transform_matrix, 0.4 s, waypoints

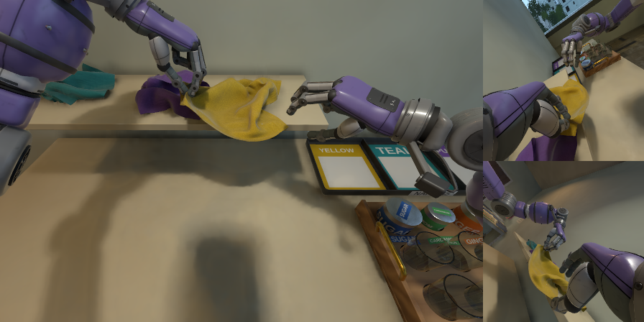R 484 -117 1083, 51 53 -67, 30 62 72, 47, tips 15 16 124, 24 78 125, 6 78 125, -10 40 66. L 546 111 1115, 0 0 -100, -17 99 0, 0, tips 16 -46 122, 23 -58 125, 4 -54 124, -10 -43 56. Base. Head 0 46. Camera 173 0 1296, 70 0 -72, 0 -100 0
right matrix: -0.802 0.304 0.515 0.484 0.576 0.622 0.530 -0.117 -0.159 0.721 -0.674 1.083; gripper: 0.047; thumb: 0.015 0.016 0.124; index: 0.024 0.078 0.125; middle: 0.006 0.078 0.125; ring: -0.010 0.040 0.066
left matrix: -0.986 -0.168 -0.001 0.546 -0.168 0.986 0.000 0.111 0.001 0.000 -1.000 1.115; gripper: 0.000; thumb: 0.016 -0.046 0.122; index: 0.023 -0.058 0.125; middle: 0.004 -0.054 0.124; ring: -0.010 -0.043 0.056
base: 0.000 0.000 0.000
head: 0.001 0.799

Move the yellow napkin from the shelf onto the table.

right matrix: -0.745 0.335 0.577 0.478 0.654 0.536 0.533 -0.114 -0.131 0.775 -0.618 1.076; gripper: 0.048; index: 0.023 0.078 0.125; ring: -0.010 0.040 0.065
left thumb: 0.018 -0.068 0.111; index: 0.021 -0.044 0.119; middle: 0.006 -0.044 0.118; ring: -0.010 -0.042 0.056
